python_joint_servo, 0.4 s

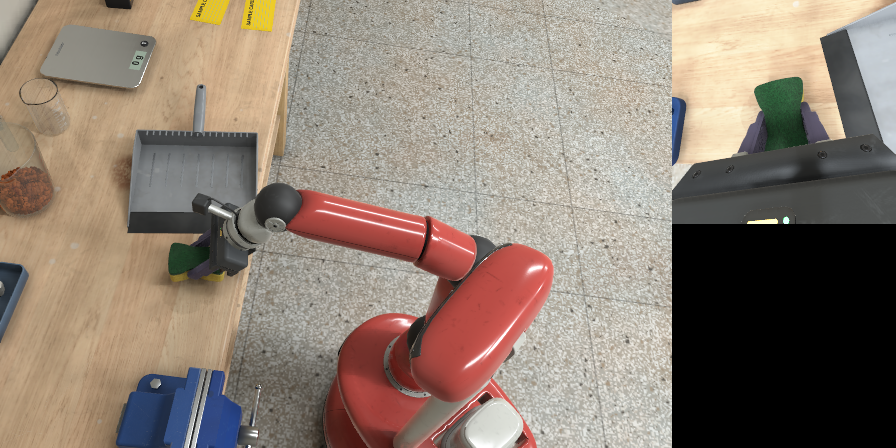R joints -25 -3 19 84 9 59 -12, 395 374 927, 37 52 -77, 82 -58 0, 44. Torso joints 194. Camera -80 560 1857, 35 -40 -85, -63 -77 10
arm.servo_j([-0.445, -0.046, 0.326, 1.464, 0.154, 1.035, -0.212])
arm.gripper.move(0.044)
torso.move(0.194)

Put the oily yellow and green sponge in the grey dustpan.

arm.servo_j([-0.360, 0.050, 0.244, 1.349, 0.133, 1.058, -0.222])
arm.gripper.move(0.041)
